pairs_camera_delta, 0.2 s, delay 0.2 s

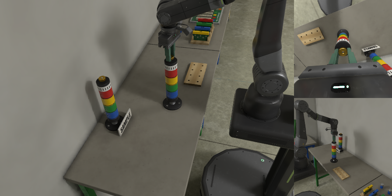R 103 -183 1077, 10 72 69, -53 62 -58, 27. Base. Camera 911, -10 -72 -69

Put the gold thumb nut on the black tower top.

position x=+1 y=+2 z=+2 rotation rx=+0.1 ry=+3.8 rz=+3.3 grip=-10 | base forward=+0 left=+0 turn_left=+0.0
